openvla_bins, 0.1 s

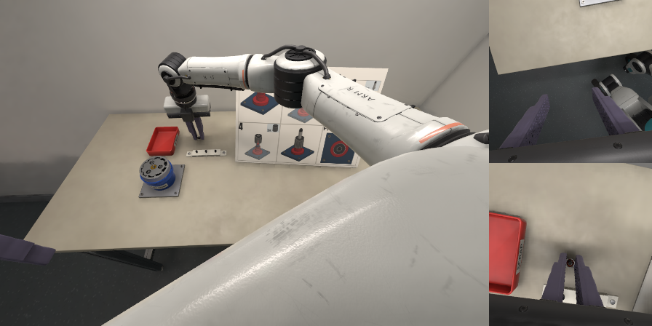R -173 -103 655, -1 49 87, 100 -6 4, 15. L -371 152 281, 0 60 80, 100 -2 1, 75. Base. Head -30 53. Camera 490, 0 -60 -80

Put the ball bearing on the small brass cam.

128 123 118 128 128 128 1 128 128 128 128 128 128 149 128 128 128 128 128
